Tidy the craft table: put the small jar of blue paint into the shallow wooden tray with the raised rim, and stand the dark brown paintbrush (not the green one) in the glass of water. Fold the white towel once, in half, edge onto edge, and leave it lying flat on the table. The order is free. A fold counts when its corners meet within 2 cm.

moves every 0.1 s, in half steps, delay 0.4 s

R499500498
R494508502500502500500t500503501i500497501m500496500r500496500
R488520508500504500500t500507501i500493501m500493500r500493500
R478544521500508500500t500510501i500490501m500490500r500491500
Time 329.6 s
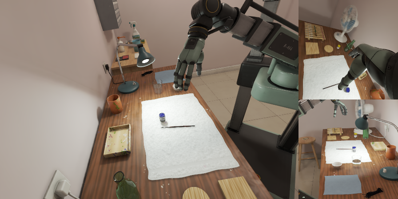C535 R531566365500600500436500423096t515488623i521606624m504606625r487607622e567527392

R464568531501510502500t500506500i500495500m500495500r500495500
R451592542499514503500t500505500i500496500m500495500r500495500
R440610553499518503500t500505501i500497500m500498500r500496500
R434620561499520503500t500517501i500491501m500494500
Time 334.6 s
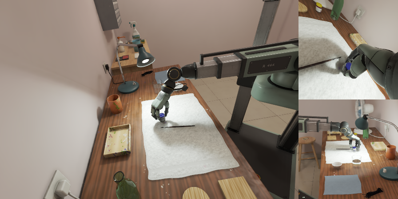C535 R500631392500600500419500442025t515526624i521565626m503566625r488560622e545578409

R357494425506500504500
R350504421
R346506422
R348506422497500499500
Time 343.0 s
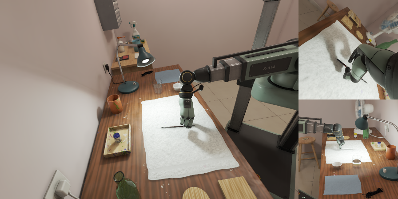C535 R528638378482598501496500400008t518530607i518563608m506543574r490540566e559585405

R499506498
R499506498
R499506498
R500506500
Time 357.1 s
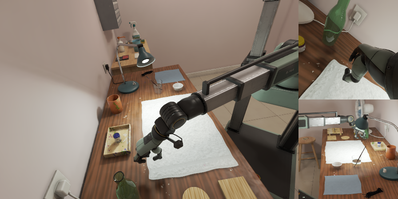C535 R482635329500600500401501486015t517526607i518568608m507544574r490540566e531583347

hold
hold
hold
hold
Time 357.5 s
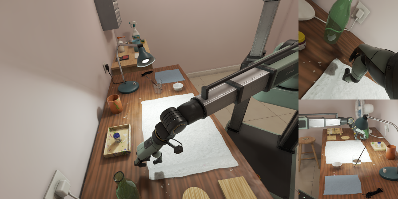C535 R482637329500600500401500486015t517526607i518568608m507544574r490540566e531585347

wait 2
R499508503
R499516503
R499522503
R500522500
R500520500
R500520500
hold
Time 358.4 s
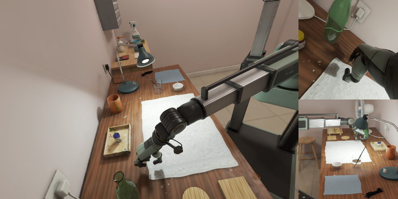C535 R482639330500600500401500486015t517526607i518568608m507544574r490540566e531585347

hold
hold
Rt500501500i500498500
Rt500504500i500495500
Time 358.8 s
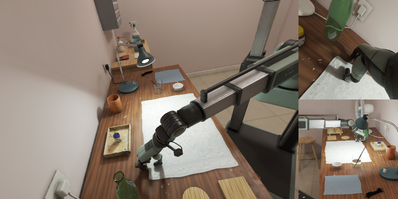C535 R482642330500600500401500486014t517526606i518568608m507544574r490540566e531589347

Ri500495500
Rt500504501i500495500
Ri500495500
Ri500495500
Rt501502500i501495500
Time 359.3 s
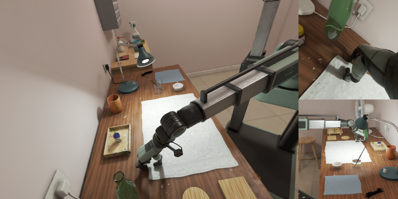C535 R482642330500600500401500486010t517529606i518564608m507544574r490540566e531589347

Rt501503500i501495500
Rt500504500i500495500
Rt500504501i500495500
Ri501495499
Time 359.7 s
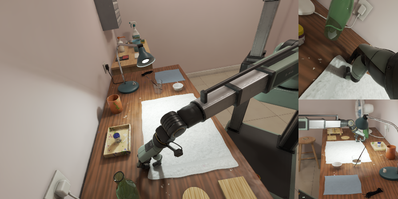C535 R482642330500600500401500486004t517532606i518558608m507544574r490540566e531589347

Rt500503501i501495499
Rt500499500i501495498m499500501
Rt500505497i501494496m499500500r500500499
Rt501511494i502489492m500500497r500500497
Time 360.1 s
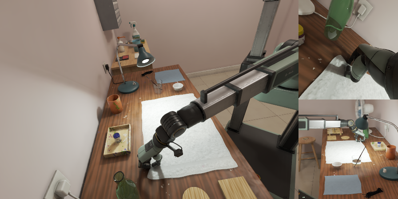C535 R482642330500600500401500486000t518535606i519553609m507544574r490540566e531589347

Rt502516491i503485489
R502500499m500500497r500500497
R506486500502500499500m500500497r500500497
R513468500504502499500m500500497
R523438500506502500500m500500497r500500497
R539414501510504499500m500500497
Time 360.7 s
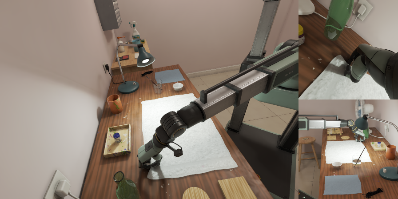C535 R482642330500600500401500486000t518536605i520551608m506544571r490541563e531589347

R558396501512506498500m500500497r500501497
R575394501512506498500m500500497
R592404502511506496500m500500497r500501498
R606418505511506496500m500501498r500501499
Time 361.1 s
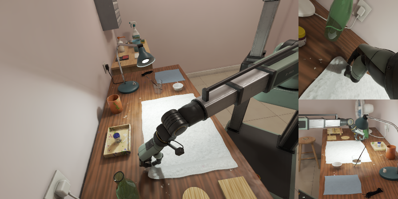C535 R484637330501600502401501487000t518536605i519551608m506544567r490541559e534582346

R618434505511506496500
R625450505512506498500t502515492r499501499
R631468505511506496500
R634482506511506496500
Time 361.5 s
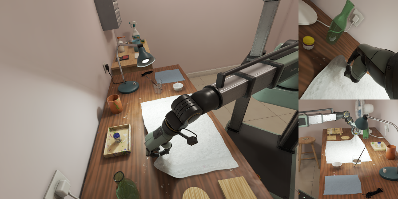C535 R496620331502600508401503490000t518536605i519551608m506544563r490542557e547569344

R635500506511506496500
R634516506511506496500
R631534505511506496500
R623550506511506496500
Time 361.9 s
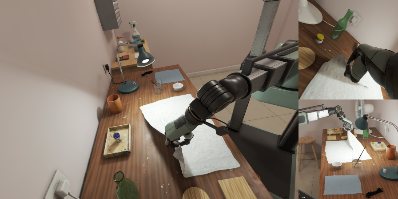C535 R517613332503599514400504494000t518536605i519551608m506545563r489543556e566563343

R605562504511506496500
R586570504511504496500
R564568501509504497500
R547564502508504497500
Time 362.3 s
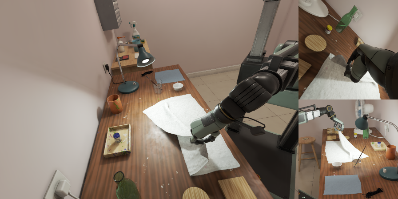C535 R538615333505598520400506498000t518536606i519551608m506545563r489543556e585567343

R537562502508504497500
R530560500508504497500
R523556500
R519548500504502499500
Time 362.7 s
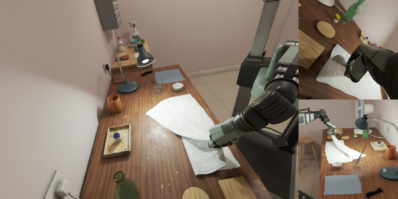C535 R553626334507596526400507501000t518536605i519551608m506545563r489543556e595575342

R511532500
R506516500502502499500
hold
hold
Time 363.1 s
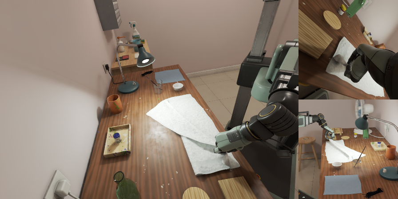C535 R558636334509595529400508503000t518536606i519551608m506545563r489543556e598583340

R498498501499500498500
hold
hold
hold
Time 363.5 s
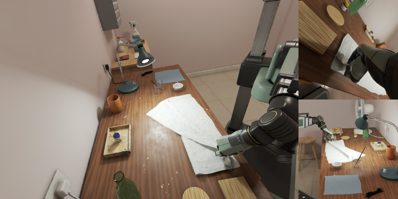C535 R559639334509595530400508504000t518536606i519551608m506545563r489543556e599585340

Rt501513493i502488491m500500501r501500501
Rt500504498i500499496m500501503r501499504
R499500498t499494501i498512499m500498508r501497507
Rt500490501i498516500m500499506r500499506
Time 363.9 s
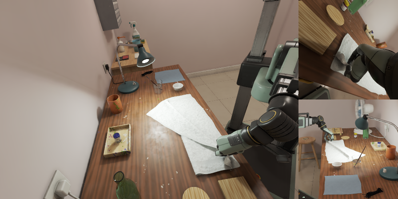C535 R559639335510595530400509504000t518536606i519551608m506545563r489543556e598584340

Rt500489502i498515501r500499506
Rt500494501i499507501m500500502
Rt500498500i500501500m500499504
Ri500499500
R506500498
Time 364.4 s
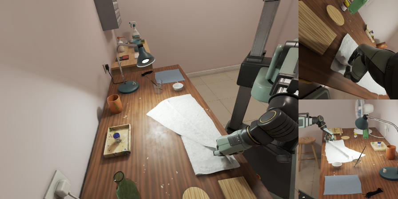C535 R559639334510595530400509504010t517529606i518564607m506544570r490541563e598584340

R519500493
R534496488
R543492483
R541474484
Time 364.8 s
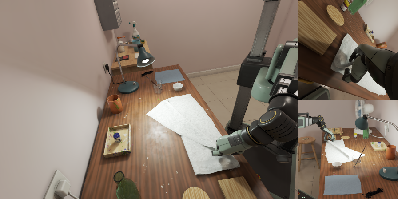C535 R559639334510595530400509504014t518526606i517568608m506543574r490540566e598584340

R528448488
R513432493
R504434499
R500452500
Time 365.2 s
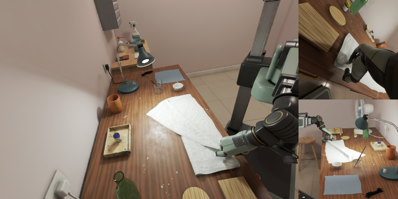C535 R564638332509595530400509504014t518526606i517568608m506543574r490540566e603583339

hold
hold
hold
hold
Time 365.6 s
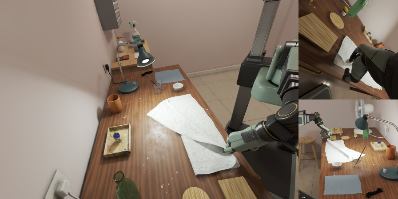C535 R567630331510595530400509504014t518526606i517568608m506543574r490540566e605577338

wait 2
R485498512503496501500
R469500526503492501500
R444500551505484502500
R421502572506478504500
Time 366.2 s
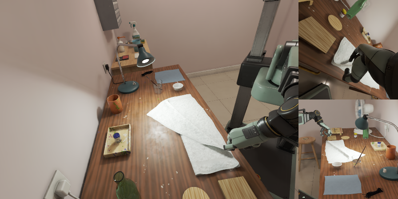C535 R567626331510595530400509504014t518526606i517568608m506543574r490540566e605575338

R401502592508472506500
R388504603509468507500
R380504612509464507500
R379504614509464507500
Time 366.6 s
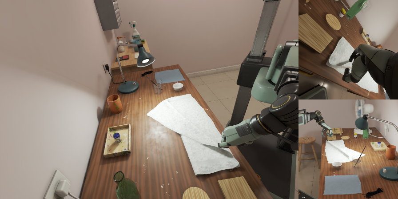C535 R559627338507594532400508497014t518526606i517568608m506543574r490540566e600575344

R377502615509464507500
R377500615507464508500
R375500616507464508500
R376500617505464509500
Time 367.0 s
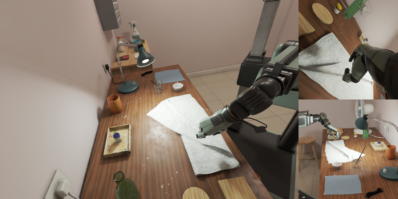C535 R541627355498593537402506479014t518526606i517568608m506543574r490540566e589577359

R376500617505464507500
R376498617502466506500
R376496617501466504500
R378496617499466504500
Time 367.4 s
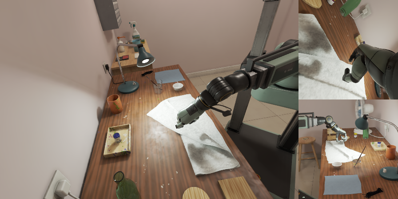C535 R521628373487591539408504460014t518526606i517568608m506543574r490540566e575578376

R379496614499466504500
R382502611499468504500
R399518594499472503500
R422538574499478503500
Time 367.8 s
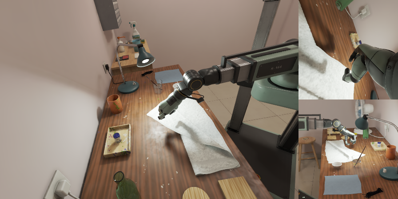C535 R500627392478591536418502443014t518526606i517568608m506543574r490540566e557578394

R453552546
R474552524
R492538507
hold
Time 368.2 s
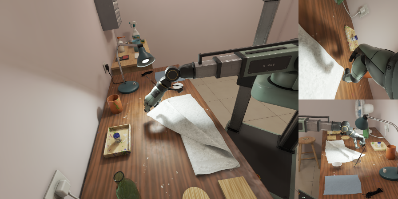C535 R483630408471591530428501430014t518526606i517568608m506543574r490540566e540581412

hold
hold
hold
hold
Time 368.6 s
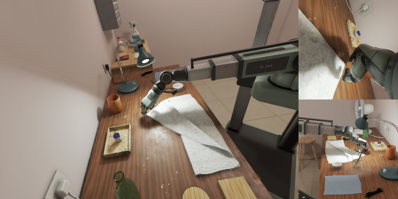C535 R480637411470591530430500429014t518526606i517568608m506543574r490540566e537587416

R499498498500498500500
hold
hold
R499500498
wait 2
R499506496
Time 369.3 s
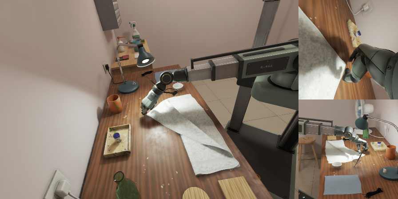C535 R480637411470591529431500428014t518526606i517568608m506543574r490540566e537587416

R498514494
R498520494
R498522494
R501520496
R501518497
hold
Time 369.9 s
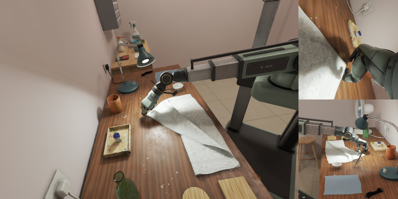C535 R480638411470591529431500428014t518526606i517568608m506543574r490540566e537588415

hold
hold
R497504499t500500501
R497506499
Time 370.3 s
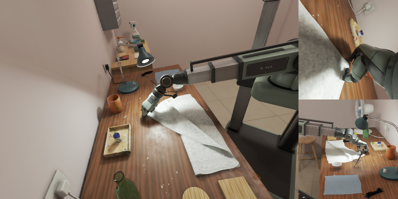C535 R480642410470591529431500428014t517526606i517568608m506543574r490540566e537591415

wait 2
Rt501501501i500498500
Rt501504500i501495500
hold
Rt501504501i500495501
R500504500i500496501
Rt501502501i500495501
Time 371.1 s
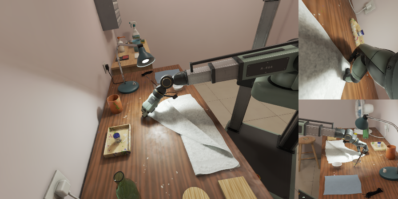C535 R480642410470591529430500428012t516527606i517566607m506543574r490540566e536591415

Rt501503500i500495500
Rt501503500i500495500
Rt501504500i500495500
Ri500495500
